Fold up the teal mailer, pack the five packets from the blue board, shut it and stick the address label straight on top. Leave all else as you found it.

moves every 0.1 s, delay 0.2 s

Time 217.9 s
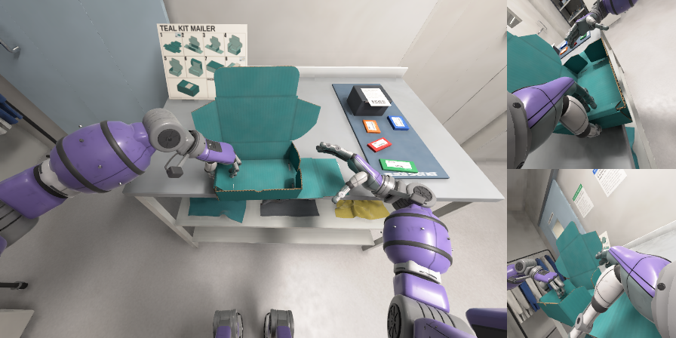C554 R551604322403523494486462592096t518469614i523624615m504623622r486621616e572600237 L478612326493600505405495468034t514478625i524431626m506429626r490459564e401563272 E500554

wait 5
Rt499503502i501510493m500511495r499510494
hold
Rm500510495r499508495
Rm500505498
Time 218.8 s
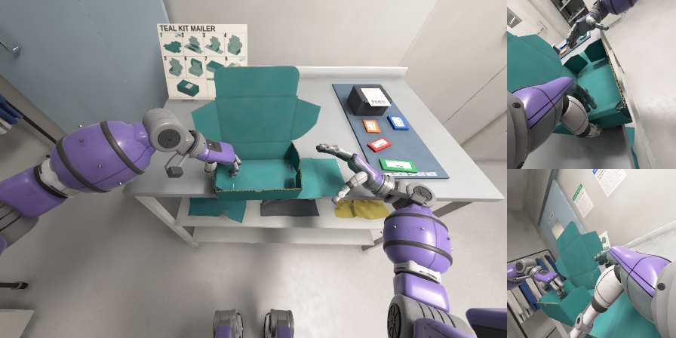C554 R551604322403523494486462592096t517471615i524627612m504632618r485629612e572600237 L478612326493600505405495468034t514478625i524431626m506429626r490459564e401563272 E500554

hold
hold
hold
hold
hold
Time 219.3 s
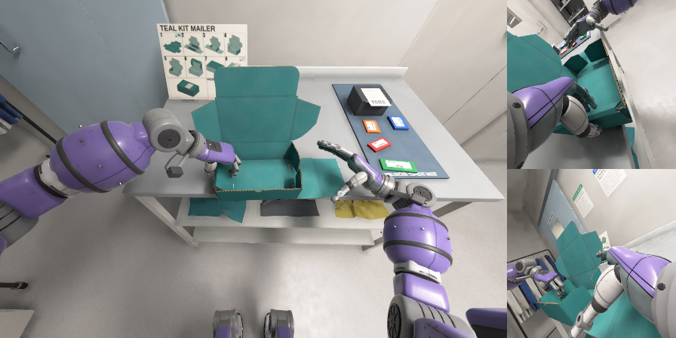C554 R551604322403523494486462592096t516472616i524630610m504637616r485631610e572600237 L478612326493600505405495468034t514478625i524431626m506429626r490459564e401563272 E500554

R479494500499503501500
R460488499499506501500e483507476
R460489499500506501500e490504476
R471496500e498501484
R479501501e498501493
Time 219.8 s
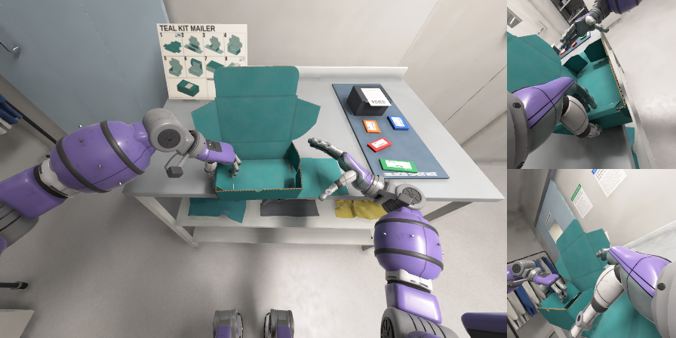C554 R539601322402522500492463593096t516472616i524630610m504637616r485631610e568602231 L478612326493600505405495468033t514478625i524431626m506429626r490459564e401563272 E500554

R482503501e500500496
R483504501e502499496
R486503501e500500498
R491502501e498501499
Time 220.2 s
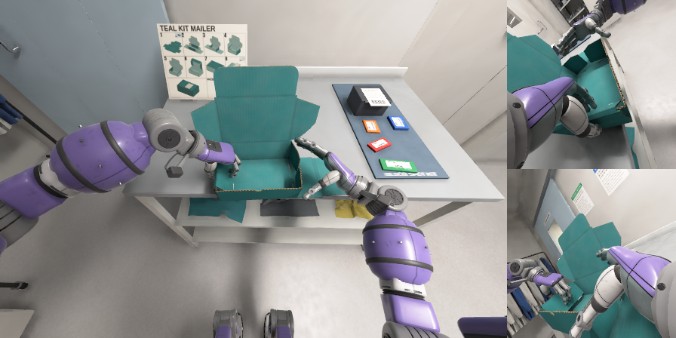C554 R530602323402522501492463592096t516472616i524630610m504637616r485631610e568602228 L478612326493600505405495468033t514478625i524431626m506429626r490459564e401563272 E500554

Re499501499
hold
hold
R501503502500501500500
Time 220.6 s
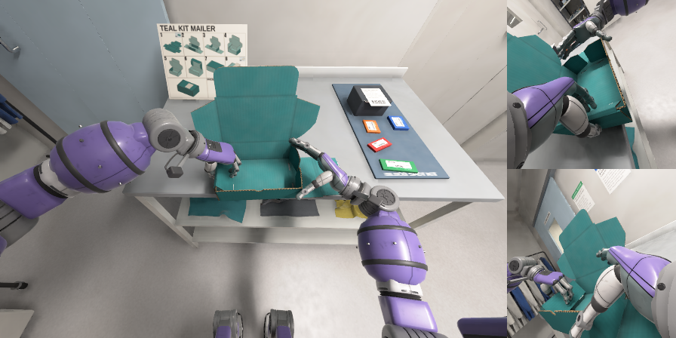C554 R528602323402522501493463593096t516472616i524630610m504637616r485631610e567602228 L478612326493600505405495468033t514478625i524431626m506429626r490459564e401563272 E500554

R501505503500502500500
R501506503
R501506502500501500500
R500506502t499500500
R500505501
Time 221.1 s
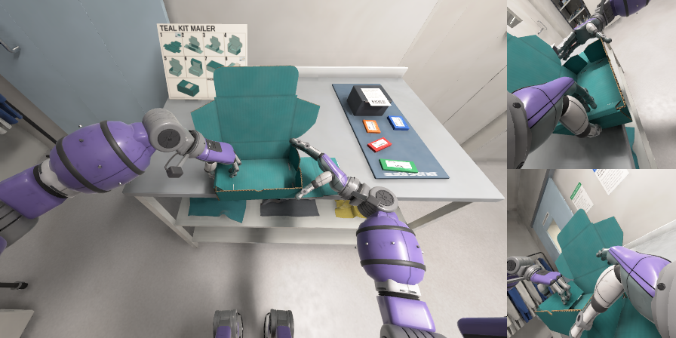C554 R529604324402522503495463593096t517472616i524630610m504637616r485631610e566602228 L478612326493600505405495468033t514478625i524431626m506429626r490459564e401563272 E500554

R500506500t502500500
R500506499t504500499r499500500
Rt502500500r497498500
R500503500t499500501r493497501
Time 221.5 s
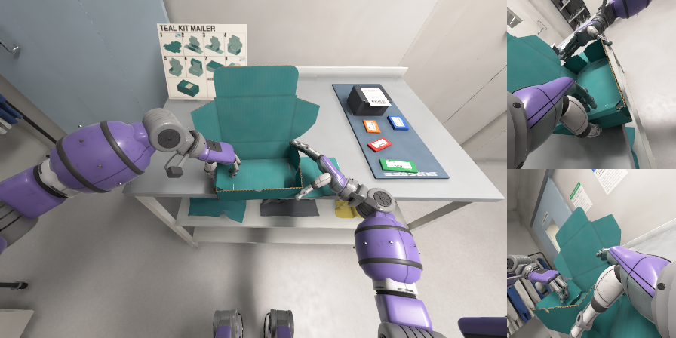C554 R529606324402521503495462592096t517472616i524630610m504637616r487633609e566602229 L478612326493600505405495468033t514478625i524431626m506429626r490459564e401563272 E500554

Rt497501501r491495502
Rr489494504
Rt496495497r489492506
Rt497496497r489493506
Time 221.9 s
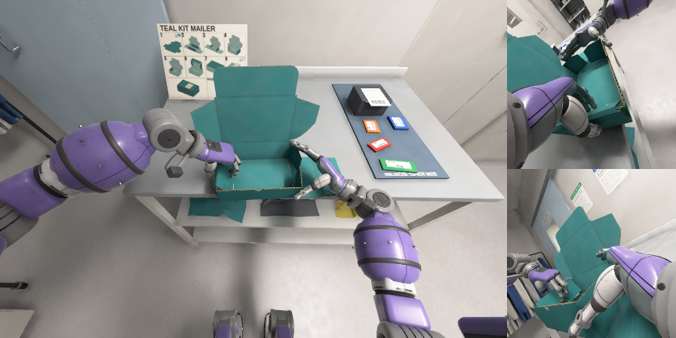C554 R529606324402522503495461592096t517473617i524630610m504637616r485632608e566602229 L478612326493600505405495468033t514478625i524431626m506429626r490459564e401563272 E500554

R500505499t499499499e503499498
R500506499t501500500r491492506e506498497
Rr492492506e505499497
R500506500496500501500r493492505
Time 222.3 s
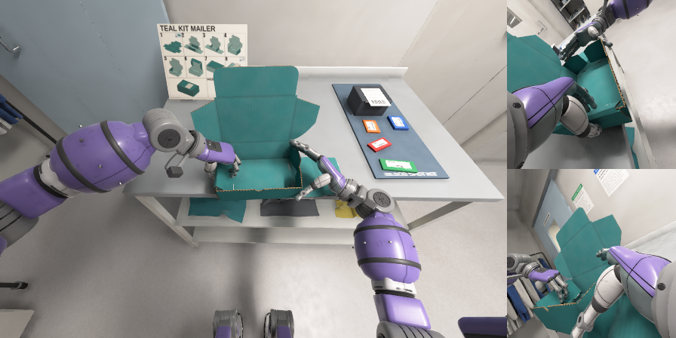C554 R529606324402522504495460591096t515471615i524630610m504637616r484632610e567602229 L478612326493600505405495468033t514478625i524431626m506429626r490459564e401563272 E500554

R499506500496500501500r492499500
Rr491505494
Rt500506504
Rt499516508r495503496
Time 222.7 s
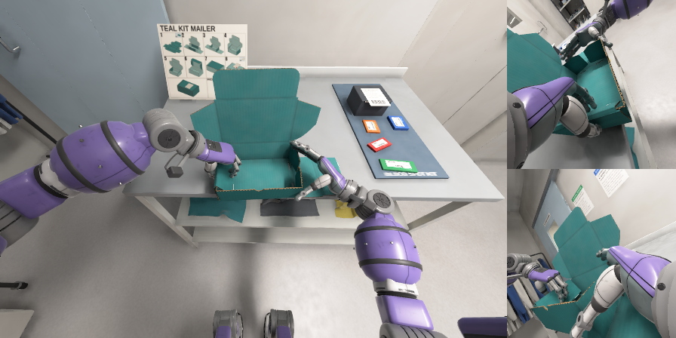C554 R529606324402521505495459591096t516472616i524630610m504637616r485632610e567602229 L478612326493600505405495468033t514478625i524431626m506429626r490459564e401563272 E500554

Rt499518507r498493505
Rt499528508r498490507
Rt501533507
Rt503530505r496494504
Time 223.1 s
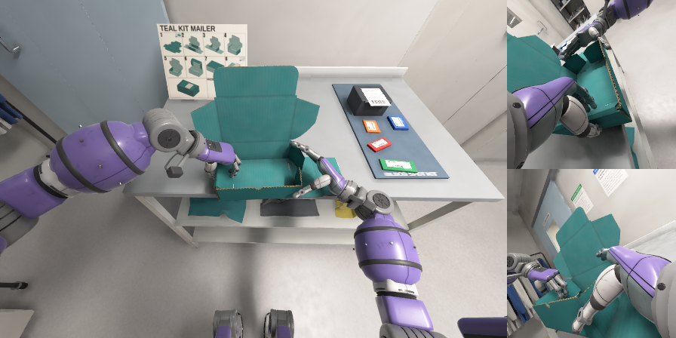C554 R529607324402522504495461592096t514488623i524630610m504637616r486635607e567602229 L478612326493600505405495468033t514478625i524431626m506429626r490459564e401563272 E500554

Rt507516502r494496503
Rt512507500r493496502
Rt509505500r494497502
hold
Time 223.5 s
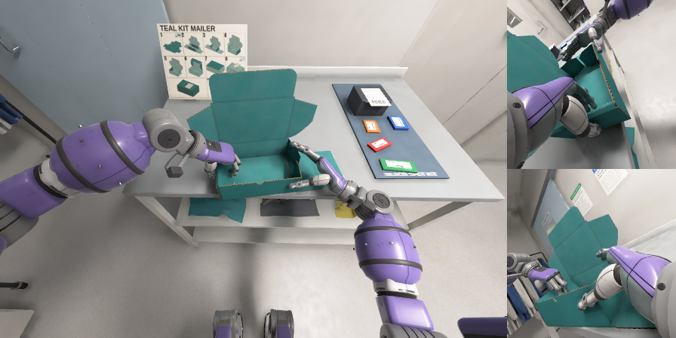C554 R529607324402521504495461592096t519511628i524630610m504637616r486633608e567602229 L478612326493600505405495468032t514477625i524431626m506429626r490459564e401563272 E500554

Rt507501500r496496503
Rt510500499r497494504
Rt514501499
Rt503502500r497494504
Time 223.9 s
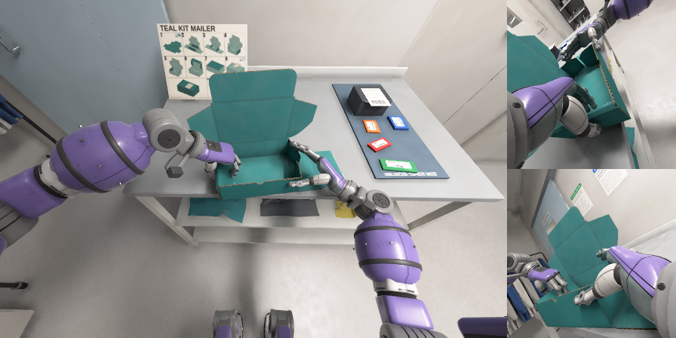C554 R529607324402521504495461592096t529514627i524630610m504637616r485632608e567602229 L478612326493600505405495468032t514477625i524431626m506429626r490459564e401563272 E500554

Rt495502501
Rt490502501
Rt489502501
Rt491502500r496496502
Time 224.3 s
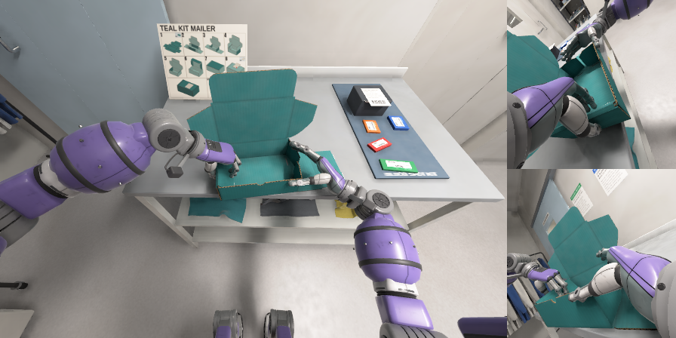C554 R529607324402521504495461592096t534514627i524630610m504637616r486630610e567602229 L478612326493600505405495468032t514477625i524431626m506429626r490459564e401563272 E500554

Rt492503500
Rt494504500r496497502 Lt500494499i500502499m501503499
Rt496506500r495497502 L498500500500503500500t501481495i499509498m500510497r500500499
Rt501506500 L496499499500507500500t503467488i498515495m500516493r500500497
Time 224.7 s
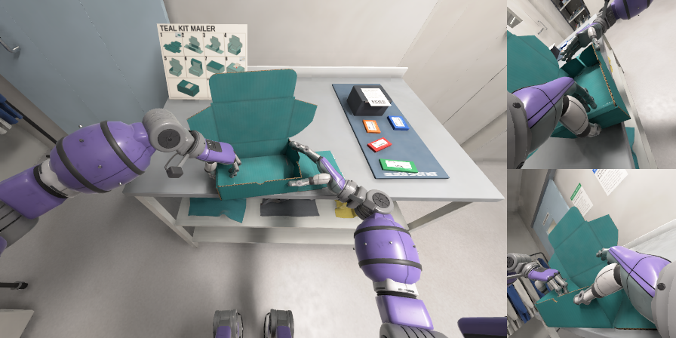C554 R529607324402521504495461592096t525514628i524630610m504637616r486630610e567602229 L478612326493600505405495468032t514477625i524431625m506429626r490459564e401563272 E500554

L495498500500508500500t505460482i498518494m499519492
Rt506503500 L496499500499506500500t504469486i498513495m499512495r500500497
L498500500499503500500t501481492i499512497m500507499r500499498
Lt500486495i499509498m500504500r500499498
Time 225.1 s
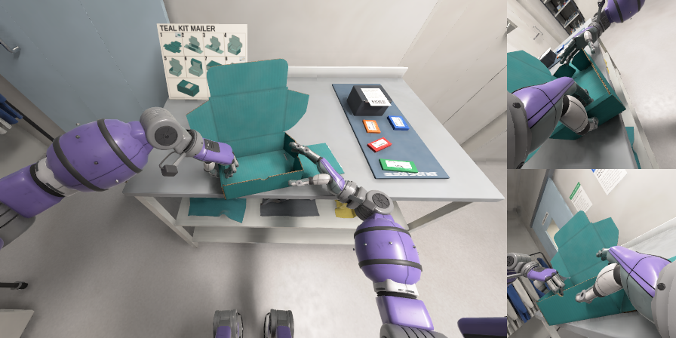C554 R529607324402521504495462592096t526520628i524630610m504637616r482628611e567602228 L476612326493600506403495477004t516460621i523441623m506442621r490458561e400562272 E500554

Lt499492498i500505499m500501501r500499497
Lt498497499i499502499m500498501
Lt497500500i499500500m500497502r500499498
Lt497503500i500499500m500496501r500500498
